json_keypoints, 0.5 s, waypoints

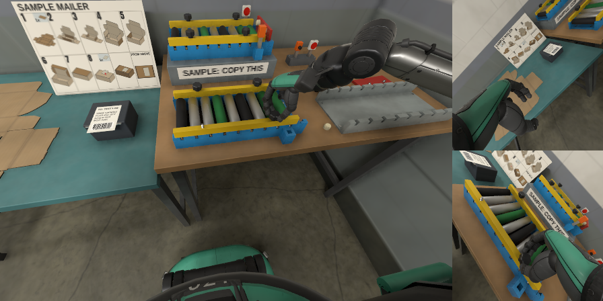R 461 -213 944, 0 0 -100, 91 42 0, 21, tips 14 28 124, 24 64 125, 6 65 125, -10 42 56, -22 41 51. L 274 559 1063, 1 0 -100, -98 19 -1, 46, tips 15 -16 124, 24 -78 126, 7 -77 125, -10 -40 66, -22 -39 59. Base. Head -10 45. Camera 152 -14 1243, 57 -12 -82, -17 -98 3
{"right": {"points": [461.3, -212.6, 1063.5, 442.6, -221.5, 943.6, 480.0, -204.1, 943.5], "thumb": [14.3, 27.9, 123.9], "index": [24.3, 63.7, 124.7], "middle": [5.8, 64.9, 124.9], "ring": [-9.8, 41.9, 56.3], "little": [-21.6, 41.4, 51.3]}, "left": {"points": [272.7, 559.1, 1183.1, 241.3, 565.2, 1062.8, 306.1, 552.5, 1063.4], "thumb": [15.2, -16.3, 124.3], "index": [24.4, -77.7, 125.8], "middle": [6.5, -77.0, 125.1], "ring": [-9.7, -40.0, 66.0], "little": [-21.6, -38.7, 59.3]}, "base": [0.0, 0.0, 0.000], "head": [-0.174, 0.784]}

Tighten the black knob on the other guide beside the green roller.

{"right": {"points": [461.3, -212.2, 1063.3, 448.1, -215.5, 943.3, 474.6, -208.8, 943.3], "thumb": [20.2, 58.9, 110.9], "index": [21.7, 50.0, 119.9], "middle": [5.5, 50.1, 118.7], "ring": [-9.9, 42.1, 56.0], "little": [-20.9, 40.5, 51.9]}, "left": {"points": [272.6, 559.8, 1182.2, 241.4, 566.1, 1061.9, 305.9, 553.0, 1062.5], "thumb": [15.4, -16.9, 124.3], "index": [24.4, -77.8, 125.8], "middle": [6.5, -76.9, 125.1], "ring": [-9.7, -40.0, 65.9], "little": [-21.3, -38.8, 58.6]}, "base": [-0.3, 0.3, 0.000], "head": [-0.177, 0.784]}
